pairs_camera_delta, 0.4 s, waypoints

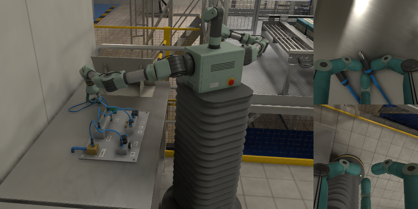R 435 -300 2165, 5 80 60, 94 15 -29, 22, tips 0 -19 132, 17 10 133, -16 10 133. L -392 -15 2013, 15 78 60, 73 32 -60, 16, tips 0 18 133, 13 -8 133, -13 -8 131. Base. Camera 912, 0 -89 -46

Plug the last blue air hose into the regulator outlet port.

R: position x=+0 y=+0 z=+0 rotation rx=-0.1 ry=+0.0 rz=+0.0 grip=-1 index index_x=+0 index_y=-1 index_z=+1 middle middle_x=+0 middle_y=+0 middle_z=+0 | L: position x=+2 y=+3 z=+3 rotation rx=+0.1 ry=+0.4 rz=-0.7 grip=-16 thumb thumb_x=+0 thumb_y=-11 thumb_z=-7 index index_x=-13 index_y=+8 index_z=-11 middle middle_x=+9 middle_y=+7 middle_z=-7 | base forward=+0 left=+0 turn_left=+0.0
